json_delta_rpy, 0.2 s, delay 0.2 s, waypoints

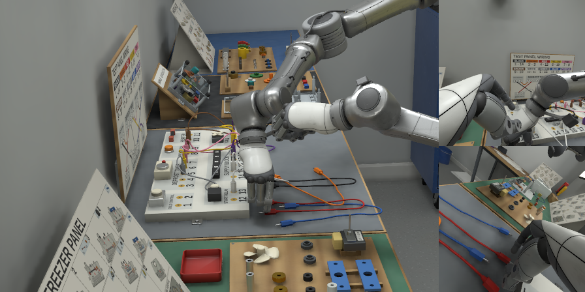R 620 249 18, 0 0 -100, -8 100 0, 12, tips 16 31 122, 18 71 124, 7 47 80, -11 44 71. L 571 274 203, 36 -62 -70, -92 -13 -36, 10, tips 15 -32 134, 17 -70 135, 7 -47 80, -11 -43 71. Base. Camera 664 1783 734, 3 -94 -34, -100 -2 -5

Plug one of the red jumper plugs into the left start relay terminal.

{"right": {"position": {"x": -1.8, "y": 0.6, "z": -12.4}, "rotation": {"roll": 0.0, "pitch": -0.1, "yaw": 0.0}, "thumb": {"thumb_x": 0.0, "thumb_y": -0.5, "thumb_z": 0.0}, "index": {"index_x": 0.0, "index_y": 0.6, "index_z": 0.0}, "middle": {"middle_x": 0.0, "middle_y": 0.1, "middle_z": 0.2}, "ring": {"ring_x": 0.0, "ring_y": 0.0, "ring_z": -0.3}}, "left": {"position": {"x": -0.1, "y": 0.3, "z": -0.1}, "grip": 0.11, "thumb": {"thumb_x": -0.2, "thumb_y": 0.0, "thumb_z": 0.0}, "index": {"index_x": -0.7, "index_y": -0.2, "index_z": 0.1}, "middle": {"middle_x": -0.1, "middle_y": 0.0, "middle_z": 0.0}, "ring": {"ring_x": 0.0, "ring_y": 0.0, "ring_z": 0.1}}, "base": {"forward": 0.0, "left": 0.1, "turn_left": 0.0}}
